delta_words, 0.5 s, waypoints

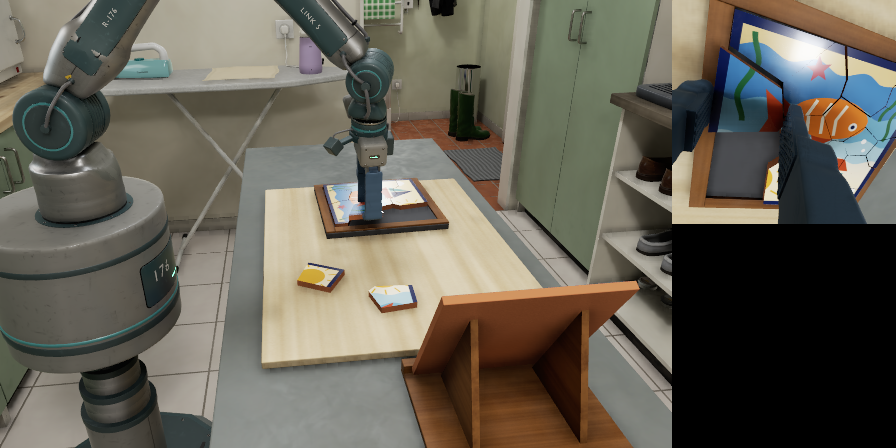R 50 434 1007, -2 98 19, -13 -19 97, 56. Base. Camera 1355, -1 44 90, 100 2 0

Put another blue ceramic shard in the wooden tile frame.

R left 1 down 14 away 5 ccw 1 close 6 B500501500
